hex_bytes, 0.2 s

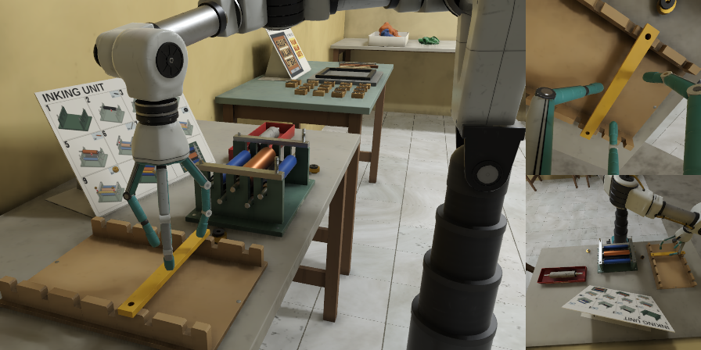R -152 369 637, 0 100 0, 95 0 -32, 81, tips 0 -25 199, 50 29 200, -50 29 200. Camera 457, 0 37 93, 100 0 0

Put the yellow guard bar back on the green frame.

8157F38B5800800800893800800800800800800800800800
